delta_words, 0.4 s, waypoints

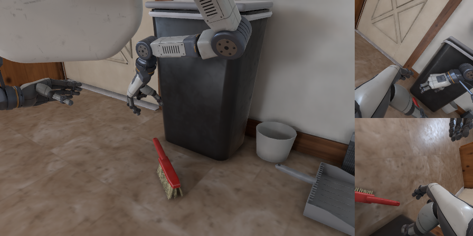R -101 357 822, 41 87 27, -91 38 13, 75, tips 15 2 124, 24 92 126, 6 92 125, -10 40 66, -22 39 60. L -312 268 718, 95 28 14, 12 8 -99, 96, tips 15 12 123, 21 -106 124, 4 -106 125, -13 -107 122, -28 -104 102. Camera 587, 0 44 90, 100 0 0

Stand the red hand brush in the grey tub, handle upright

R right 18 near 28 tipnear 12 ccw 13 tipright 17 close 1t500500500i500499500m500500500r500500500l500500500 L right 0
